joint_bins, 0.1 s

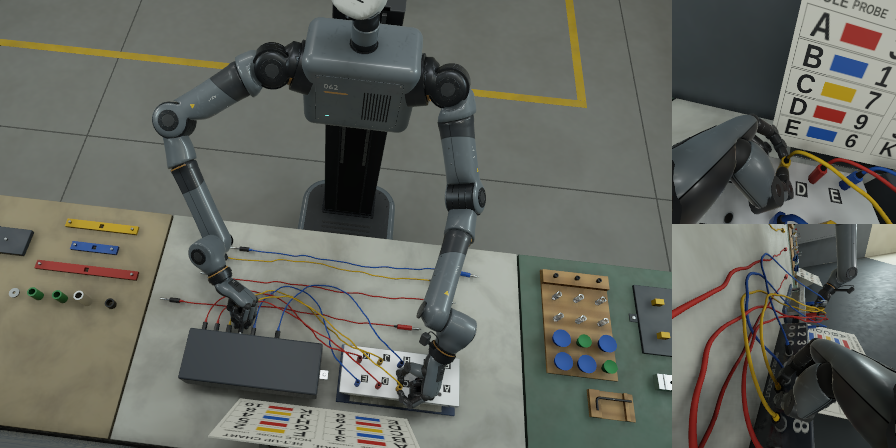R joints 35 66 -69 91 20 7 -6, 645 -238 45, 72 -1 -69, 15 98 15, 0, tips 15 36 123, 24 57 124, 6 45 64, -14 43 57. L joints 39 25 -17 65 46 -49 52, 766 188 102, 15 -71 -69, -91 -36 18, 1, tips 16 -33 107, 25 -57 110, 6 -45 64, -14 -43 57. Torso joints 730. Base. Camera 965 23 1394, -44 -3 -90, -12 99 3

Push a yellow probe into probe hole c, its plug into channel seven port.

130 127 126 126 128 129 129 1 128 128 128 128 128 128 128 128 128 128 128 128 128 128 128 127 128 128 128 0 128 128 128 128 128 128 128 128 128 128 128 128 128 128 128 128
